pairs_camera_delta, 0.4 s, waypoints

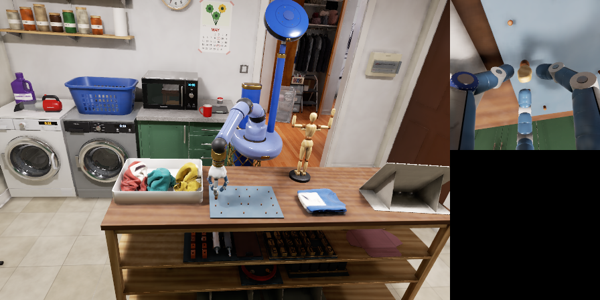R -43 205 1386, -6 90 44, 79 32 -53, 33, tips 0 -24 147, 21 12 146, -21 12 146. Base. Camera 860, 7 -90 -44

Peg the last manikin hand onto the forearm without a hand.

position x=-4 y=+37 z=+16 rotation rx=-0.1 ry=+0.0 rz=+0.0 grip=+1 thumb thumb_x=+0 thumb_y=+1 thumb_z=+0 index index_x=+0 index_y=+0 index_z=+0 middle middle_x=+0 middle_y=-1 middle_z=+0 | base forward=+0 left=+0 turn_left=+0.0
